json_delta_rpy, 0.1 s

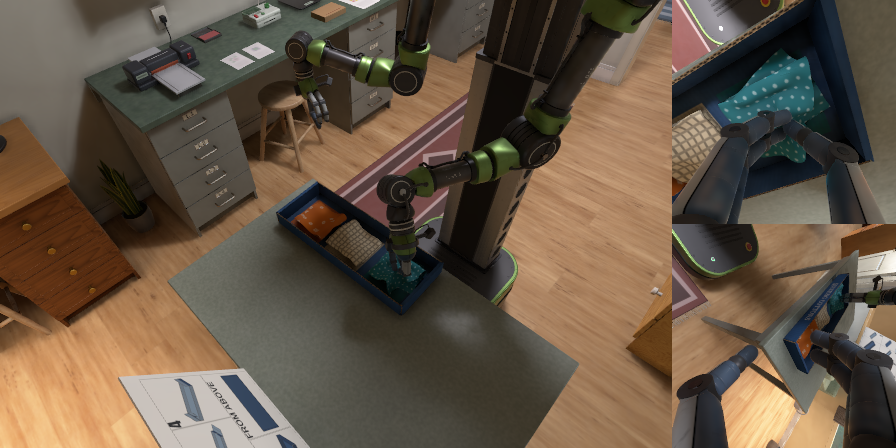R 303 -431 155, 25 70 -67, 23 63 74, 57, tips 0 -38 145, 12 37 146, -12 36 146. L 506 87 52, -1 -2 -100, 49 87 -2, 0, tips 0 8 144, 12 -1 145, -12 -4 147. Base. Camera 996 438 950, -41 -50 -77, -72 69 -7

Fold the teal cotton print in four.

{}
